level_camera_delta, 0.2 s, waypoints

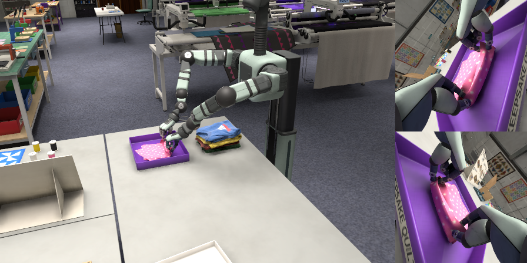R -202 855 1674, -17 98 -5, -73 -16 -66, 0, tips 13 33 103, 14 45 104, 6 38 53, -8 36 47. L -162 855 1549, -17 98 -5, 98 16 -11, 0, tips 13 -32 104, 14 -45 104, 6 -37 53, -8 -36 47. Base. Camera 893, -1 44 90, 100 3 0

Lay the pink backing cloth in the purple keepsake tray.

R507509502501500498500t501508497i501492497m500500500r500500500 L507509502501500498500t501489496i502511495m500500500r500500500 B500500500
